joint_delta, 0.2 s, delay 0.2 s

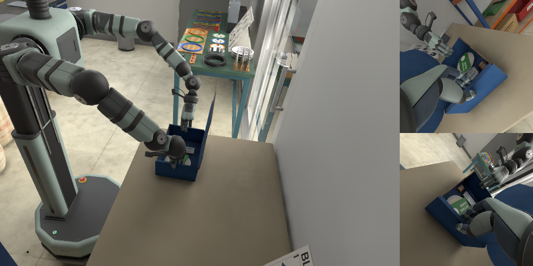R joints 100 26 18 63 -19 -46 -94, 560 -217 901, 0 0 -100, 7 100 0, 9, tips 13 27 104, 17 48 106, 4 48 106, -10 48 103. L joints 93 5 36 53 -1 -44 -93, 574 11 900, 0 0 -100, 4 100 0, 9, tips 13 -28 104, 20 -49 105, 4 -49 106, -9 -36 48. Torso joints 818. Base. Camera 633 -925 1628, 1 78 -62, 99 6 9

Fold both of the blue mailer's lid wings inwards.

R566543500545508475546519t500490500i500512500m500511500r500512499 L546536528547511495553520t500511500i500488500m500488500r500501504 B500500500
